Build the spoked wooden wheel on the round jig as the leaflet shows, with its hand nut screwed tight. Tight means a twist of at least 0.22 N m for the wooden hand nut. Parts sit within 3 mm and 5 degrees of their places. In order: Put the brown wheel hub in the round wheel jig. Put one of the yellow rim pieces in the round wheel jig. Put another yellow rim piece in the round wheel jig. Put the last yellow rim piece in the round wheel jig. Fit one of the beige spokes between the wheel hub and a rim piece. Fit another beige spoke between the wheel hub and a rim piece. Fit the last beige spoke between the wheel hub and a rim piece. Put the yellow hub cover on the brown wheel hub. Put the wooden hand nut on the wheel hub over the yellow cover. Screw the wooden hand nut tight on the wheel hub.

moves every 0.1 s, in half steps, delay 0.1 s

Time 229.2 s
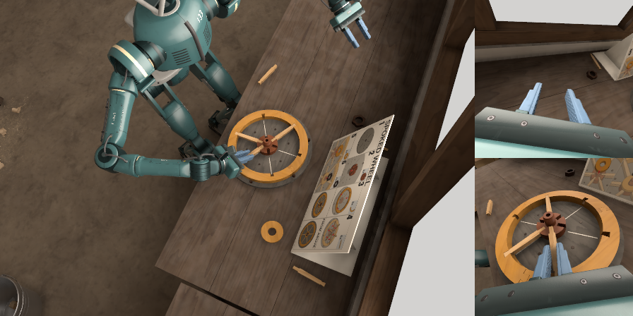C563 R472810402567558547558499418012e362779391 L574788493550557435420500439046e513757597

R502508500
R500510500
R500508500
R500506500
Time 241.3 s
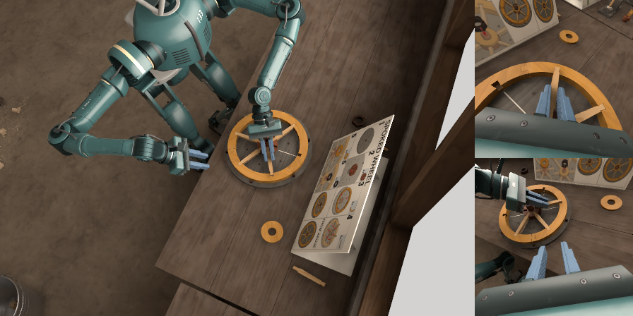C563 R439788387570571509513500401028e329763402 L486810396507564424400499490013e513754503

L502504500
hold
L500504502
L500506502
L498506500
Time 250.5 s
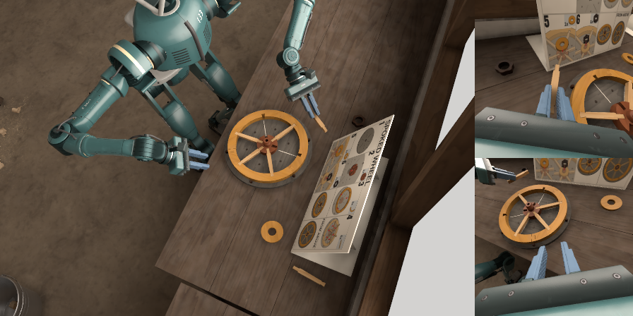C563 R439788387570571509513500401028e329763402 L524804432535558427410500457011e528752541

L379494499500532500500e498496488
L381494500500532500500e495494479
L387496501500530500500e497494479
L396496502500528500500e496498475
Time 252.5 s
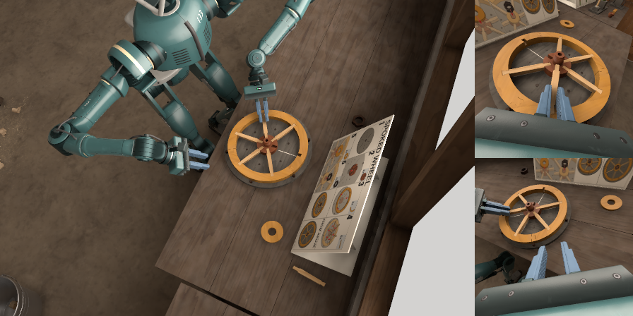C563 R439788387570571509513500401028e329763402 L483810434506558419400501493011e527757534

hold
L498502500
L498502498
hold
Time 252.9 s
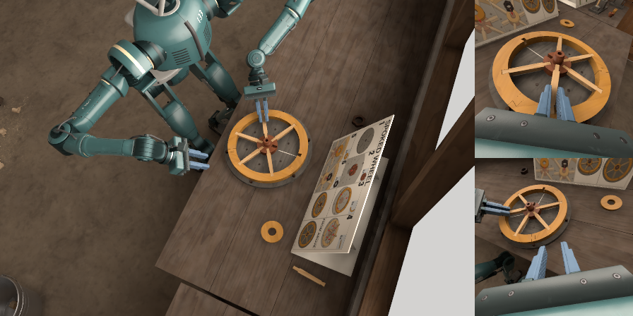C563 R439788387570571509513500401028e329763402 L483810434506558419400501493011e527756533

L502500498
L502502500
L502502502
L500502502
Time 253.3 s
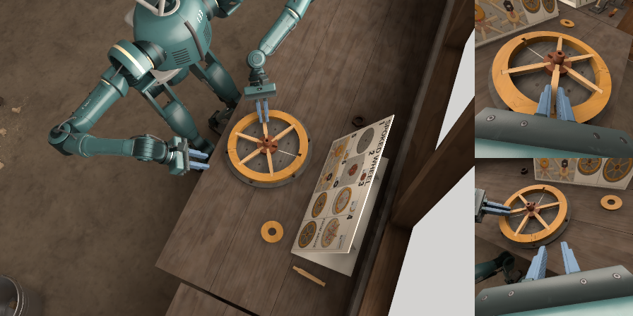C563 R439788387570571509513500401028e329763402 L483810434506558419400501493011e527756533

hold
L498504500
L500506500
L500508500
L500510500
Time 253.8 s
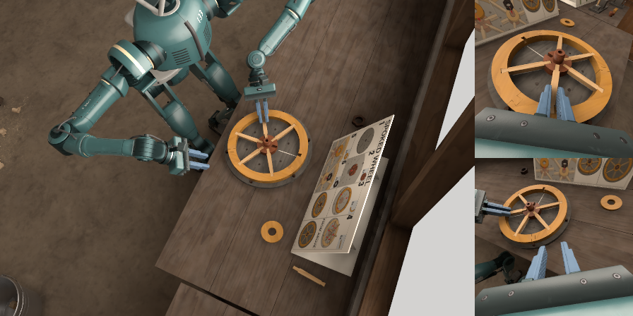C563 R439788387570571509513500401028e329763402 L483811434506558419400501493011e527757533

L500510500
L500508500
L500508500
hold
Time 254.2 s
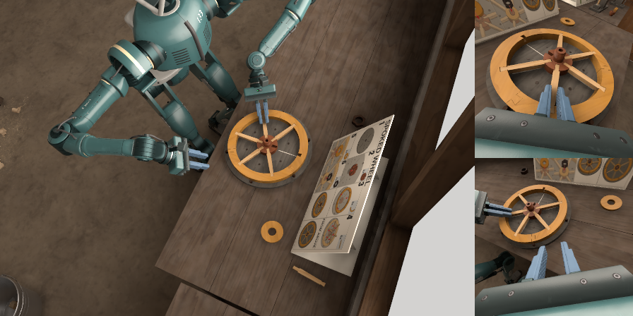C563 R439788387570571509513500401028e329763402 L483812434506557418400501493011e527759533

L500506500
hold
hold
L500506500500500500517
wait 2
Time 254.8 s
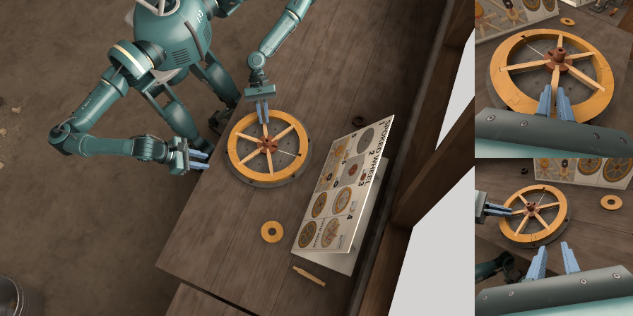C563 R438788387570571509513500401028e329763402 L483812434506557418400501493014e527759533

L500500500
hold
hold
L500492500
L500480500
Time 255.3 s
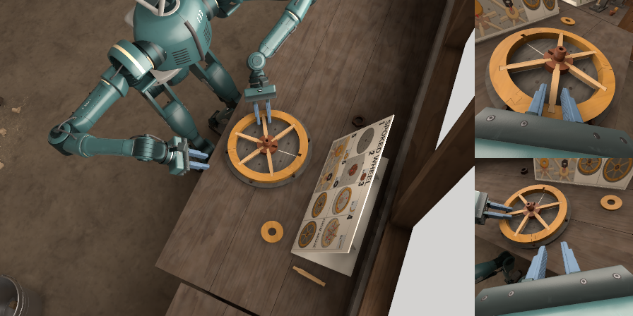C563 R439788387570571509513500401028e329763402 L483813434506557418400501493028e527759533

L500460500e497464504
L500438500e495446505
L498440500e495450507
L500460500
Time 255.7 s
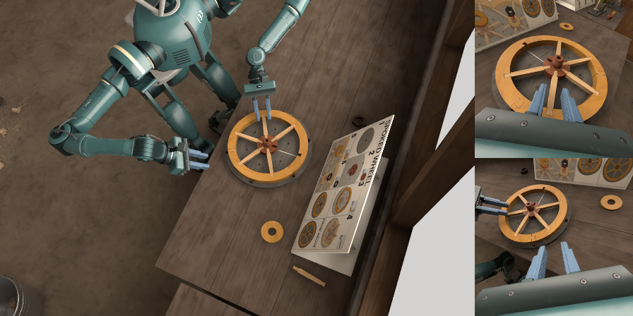C563 R439788387570571509513500401028e329763402 L483805434506557418400501493028e527752534

L500482500
L500492498
hold
hold
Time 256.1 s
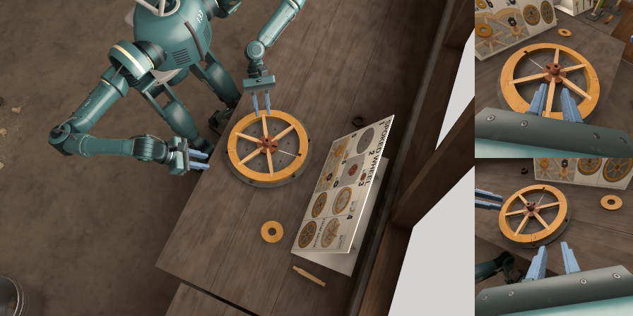C563 R439788387570571509513500401028e329764402 L483799434506557418400501493028e526748535

hold
L508496511502498500500
L522490528502496500500
L539484547502492500500
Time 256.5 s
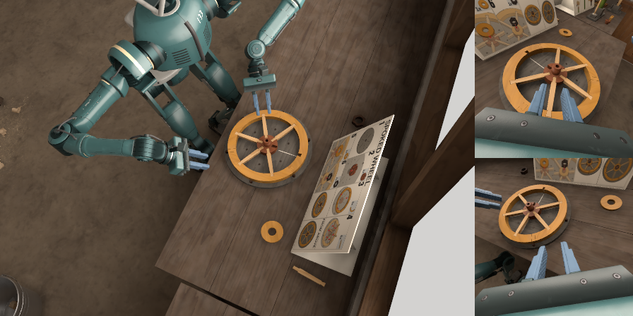C563 R439788387570571509513500401028e329764402 L484798436507558419400501493028e526748536

L555484563502490500500e505490586
L563488575502490500500e500490605
L568492581502488502500e493500614
L570494584502486502500e484508617
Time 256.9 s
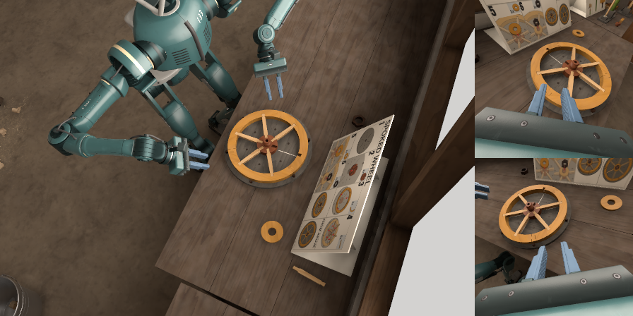C563 R439788387570571509513500401028e329763402 L496795450512559420401501485028e527746554

L570494584504486501500
L568494583504488501500
L568492581504488501500
L570492584504486501500
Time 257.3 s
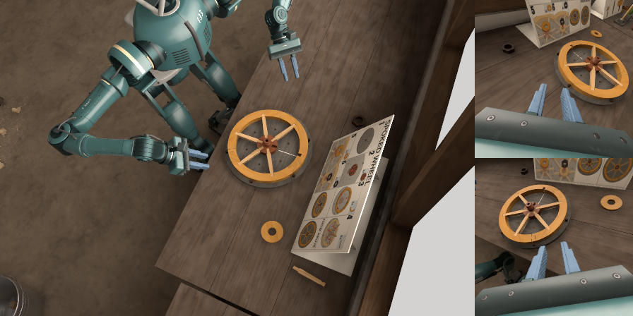C563 R439788387570571509513500401028e329763402 L512794468520560423403500476028e522750579

L568492583504486501500
L568490581502488502500
L568488581502488502500
L570488582504488501500
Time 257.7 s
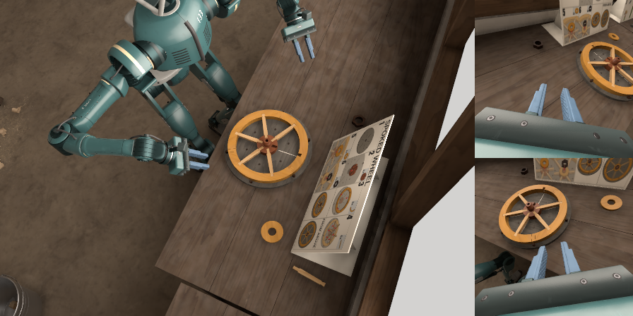C563 R439788387570571509513500401028e329763402 L527792486526562426406500466028e511760600

L568490581504488501500e451544543
L565490579502488500500e456544534
L560490572502488502500e466536523
L546492554502490502500
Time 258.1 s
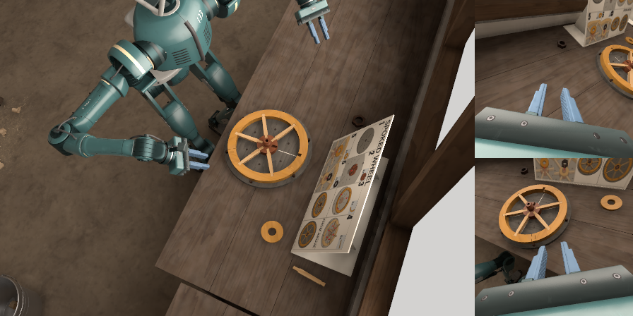C563 R439788387570571509513500401028e329763402 L542789503533563430409500458028e500770610

L531494535502494500500
L515498519
hold
hold
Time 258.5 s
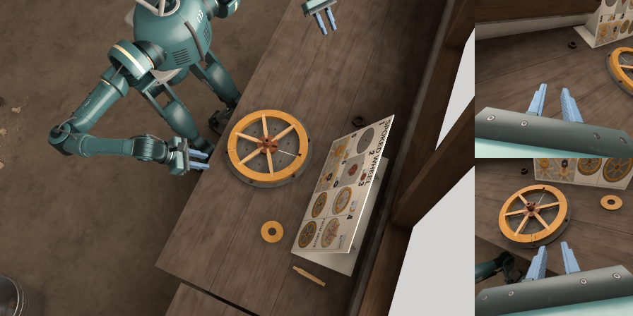C563 R439788387570571509513500401028e329763402 L547788510535564432411500455028e496773613

hold
B501499500
B502496500
B505490500
B508484500
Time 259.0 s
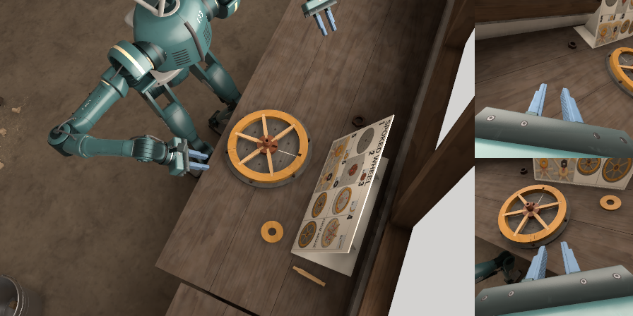C563 R438788386570571509513500401028e329763402 L547788509535564432411500454028e496773612

B510480501
B512476501
B514472501
B516469500
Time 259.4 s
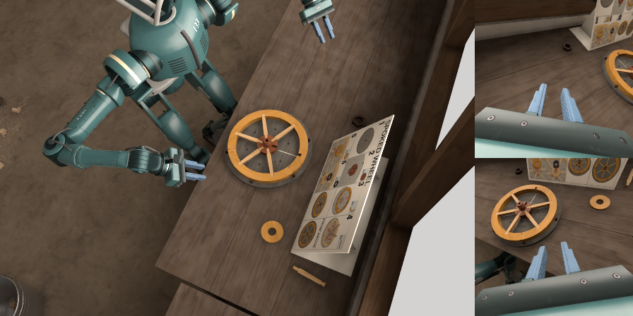C563 R436788376570571509513500401028e326763393 L544788499535564432411500454028e493773603

B517466501
B517464501
L500500500 B518463501
B518464501
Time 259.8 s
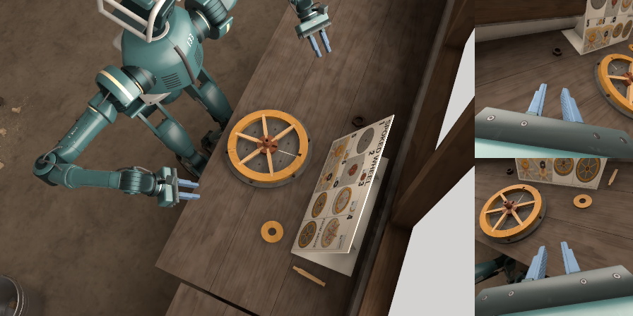C563 R431788360570571509513500401028e322763377 L539788483535564432411500454028e489773588

B518465501
B517466501
B516468501
B514472501
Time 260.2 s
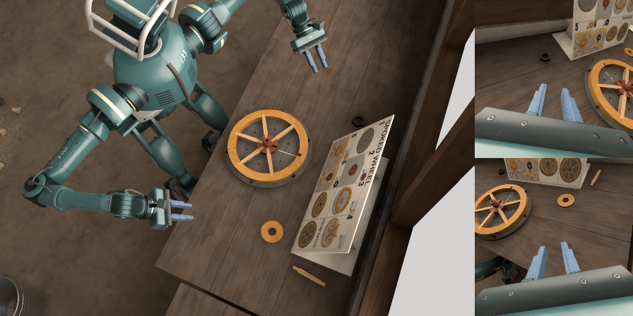C563 R427788343570571510514500401028e318763360 L535788467535564432411500454028e484773571

B512475500
B511479500
B508484500
B506488501
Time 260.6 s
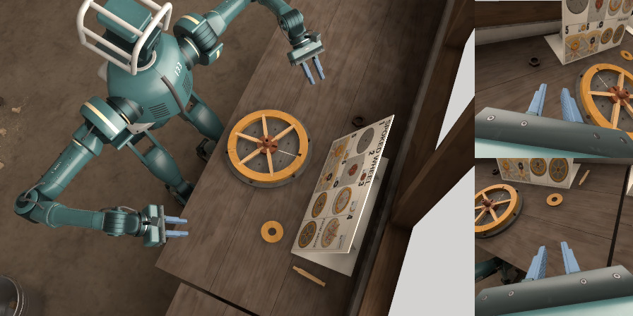C563 R424789332570571510514500401028e314763347 L532788456536564432411500454028e480773559

B503493501
hold
hold
hold
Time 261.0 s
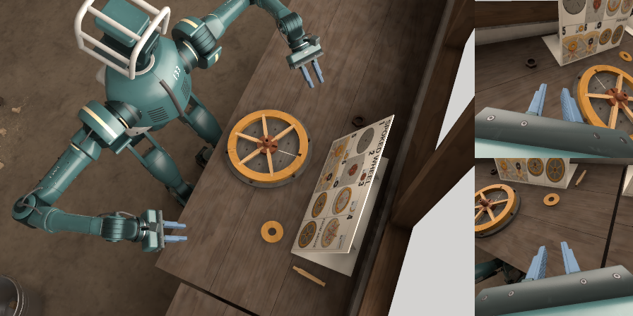C563 R423788330570571510514500401028e314763344 L531788453536564432411500453028e479773555

hold
hold
hold
R515502496500502500508
R534506489500506498500
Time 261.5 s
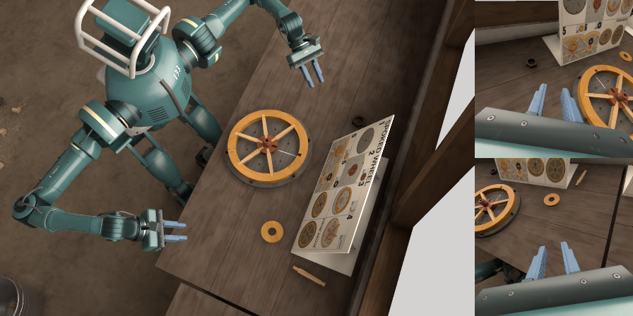C563 R424788330570571509514500401028e314763344 L531788453536564432411500454028e479773556

R558514481500510498500
R577518475500512498500
R589520471501514496500
R596520470501514496500
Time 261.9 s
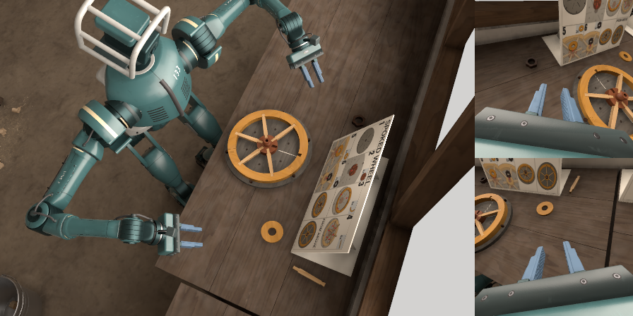C563 R438791325572569505506500400036e324766338 L531788453536564432411500453028e479773556

R596522470499516496500
R598522469499516494500
R598522469499516494500e585514485
R598522469499516496500e589508489
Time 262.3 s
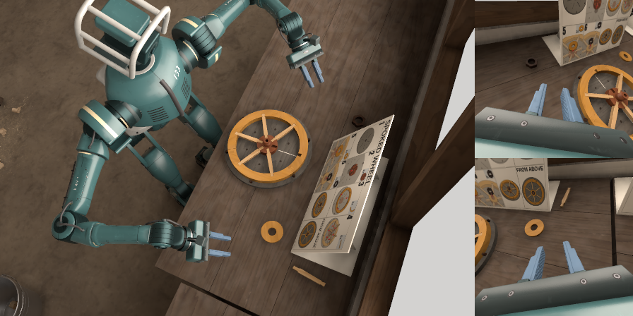C563 R459796318574567497495501400036e342771332 L531788453536564432412500453028e479773556

R596518468499516496500
R596516466499516496500
R596516466497516493500
R598518467497516493500
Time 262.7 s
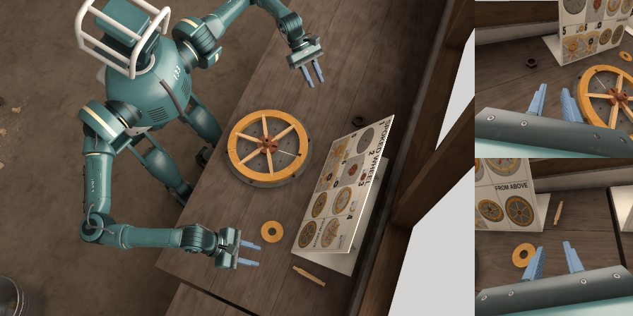C563 R480800311575565488484501401036e362773331 L531788453536564432412500453028e479773556

R596518466499516494500
R596516466499516496500
R592516468497516495500
R585516471497516495500
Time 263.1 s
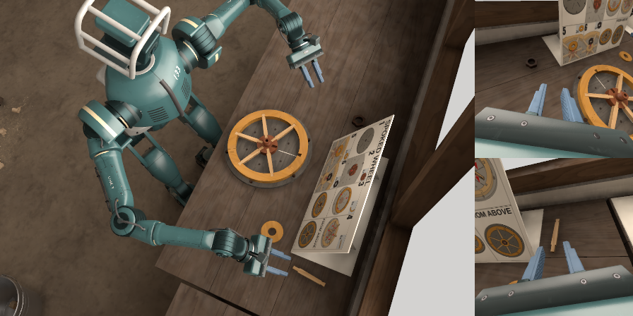C563 R501804305576562480473501404036e384775336 L531788453536564432412500453028e479773556

R564514478497512495500
R541510484498508498500
R520504489
hold
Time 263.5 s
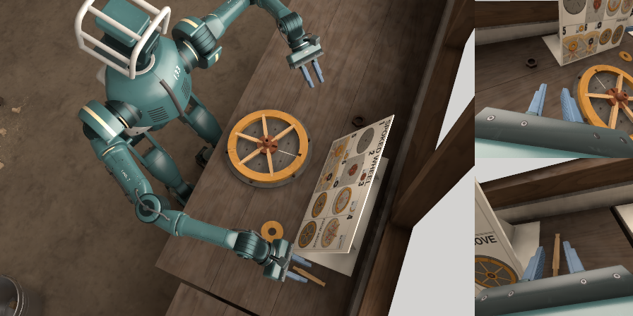C563 R513807301575560474466501406036e402775345 L531788453536564432411500453028e479773556

hold
hold
R500514500
R500528500498500498500
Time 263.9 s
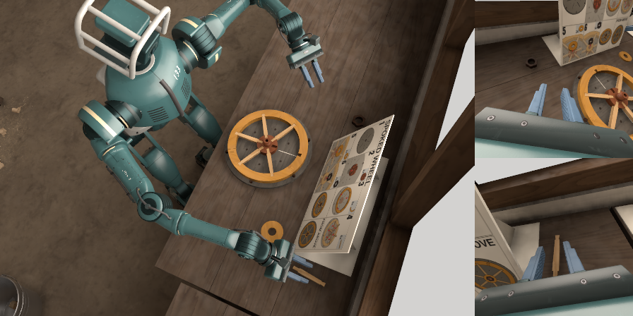C563 R513807300575560473466501406036e403775346 L531788453536564432411500454028e479773556

R500538500
R498540500
R500530502
R500520500
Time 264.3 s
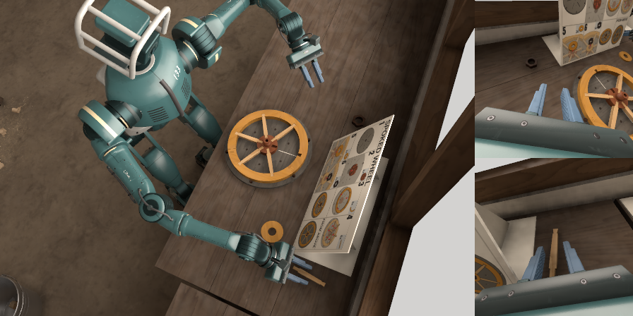C563 R513815300576559473466500406036e403778347 L531788453536564432411500453028e479773556

R500512500
R500506500
R500502500
hold
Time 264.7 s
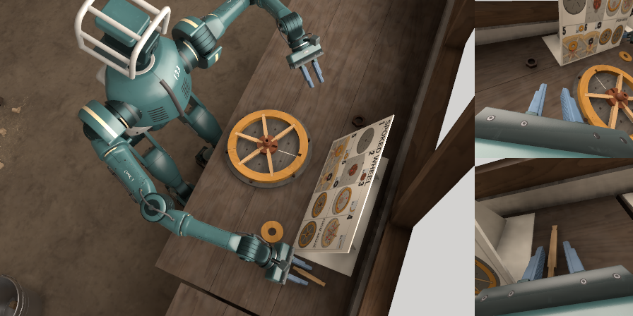C563 R513818300576559473466500406036e404780347 L531788453536564432411500453028e479773556

R500500500500500500464
hold
hold
hold
hold
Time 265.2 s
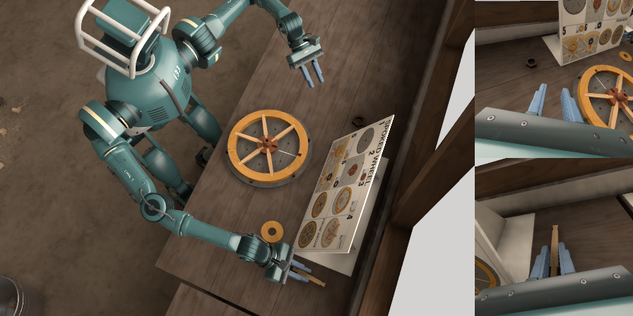C563 R513817300576559473466500406014e404780348 L531788453536564432411500453028e479773556

hold
hold
R500490500
R500476500
R500462500
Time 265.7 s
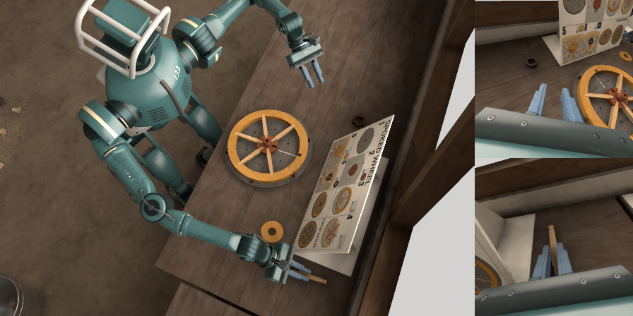C563 R513816300576559473466500406013e404779347 L531788453536564432411500453028e479773556

R500456500
R500466500
R500478500
hold
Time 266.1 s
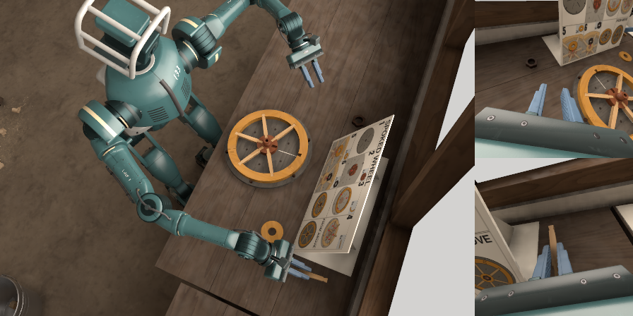C563 R513808300576559473466500406013e403776346 L531788453536564432411500453028e479773556

hold
hold
R489490504
R474480508
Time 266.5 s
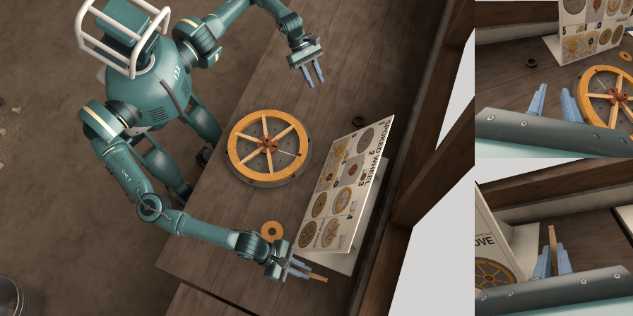C563 R513807301576559473466501406013e403775346 L531788453536564432411500453028e479773556

R451468517
R432464524502500502500
R417472530
R409486537
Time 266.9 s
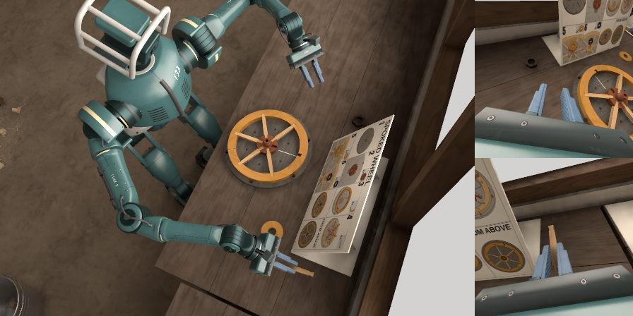C563 R501800304576559472465500406013e389774338 L531788453536564432411500454028e479773556

R416498546
R433500554502502502500
R467502572e466500495
R495502586e500498500
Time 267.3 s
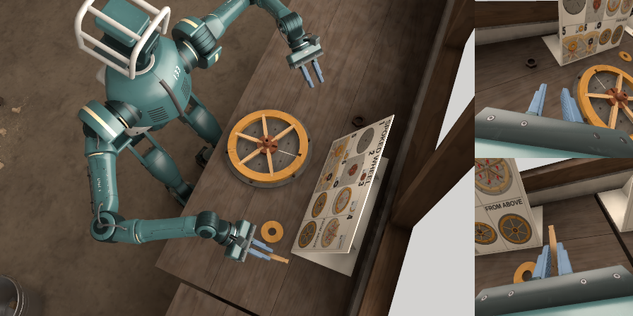C563 R485799315575560472464500407013e370774332 L531788453536564432411500454028e479773556

R513502599500502500500e524502504
R521500600
R525498603
R525500603500502500500
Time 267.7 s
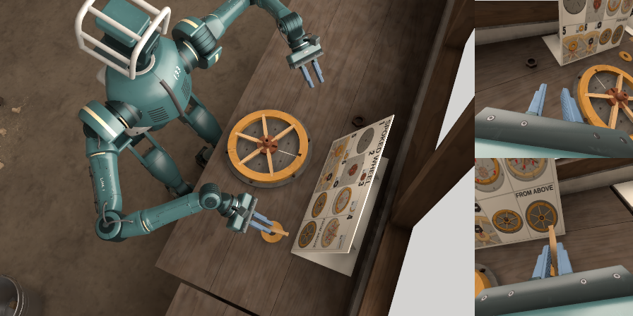C563 R488799336575560471463500407013e373775333 L531788453536564432411500453028e479773556

R525500603
R525500603
R525500601500502500500e566502528
R525502603e571500535
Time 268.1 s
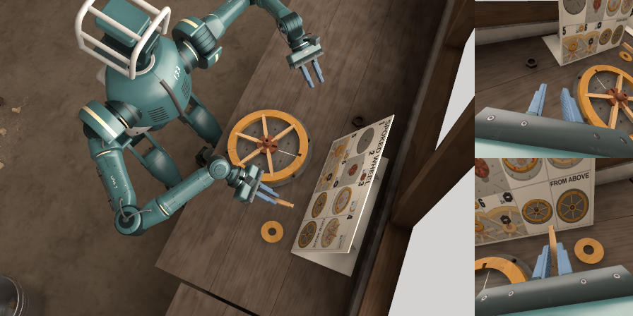C563 R493799359574560470462501407013e386777337 L531788453536564432411500453028e479773556

R525500603
R523500603500502498500
R523498601
R523500601
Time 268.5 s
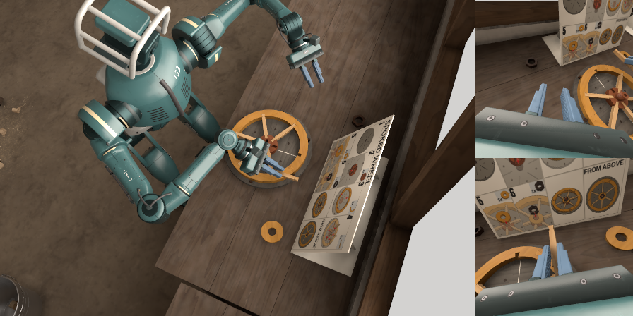C563 R498799381574559469461501408013e402778346 L531788453536564432411500453028e479773556

R520504596500502500500
R515508589e556498559
R508508566e540484543
R502508543e525476524
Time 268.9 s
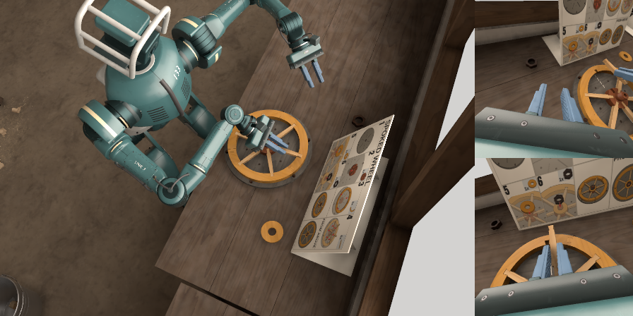C563 R502800401574559468460501409013e416778358 L531788453536564432411500453028e479773556

R499504520500500500500e513480510
hold
hold
hold
